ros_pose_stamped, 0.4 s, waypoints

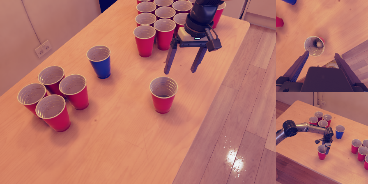R 507 94 186, 0 20 -98, 0 -98 -20, 80. Camera 69 307 674, 62 -11 -78, -23 -97 -5
pose: {position: {x: 0.5069, y: 0.0938, z: 0.1861}, orientation: {x: -0.995, y: -0.001, z: 0.000, w: 0.102}}
gripper: {position: 0.0800}

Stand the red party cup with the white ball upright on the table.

pose: {position: {x: 0.5074, y: 0.0923, z: 0.2026}, orientation: {x: -0.995, y: -0.001, z: 0.000, w: 0.101}}
